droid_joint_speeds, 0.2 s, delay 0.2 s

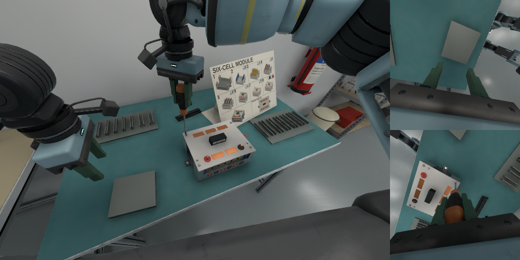R joints 142 11 -102 77 -61 90 99, 516 -24 254, -3 1 -100, 59 81 -1, 29. L joints 123 50 -79 128 105 -100 2, 371 195 193, -1 0 -100, -98 -21 1, 52. Torso joints 420. Base. Head -9 47. Camera 185 -12 478, 67 -10 -73, -15 -99 0

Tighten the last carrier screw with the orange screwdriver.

[-0.07, 0.03, 0.14, 0.00, -0.11, 0.12, -2.12, 1.00, 0.03, -0.01, 0.02, 0.00, 0.02, -0.01, 0.01, 0.52, -0.007, 0.000, 0.000, 0.00, 0.00, 0.00]
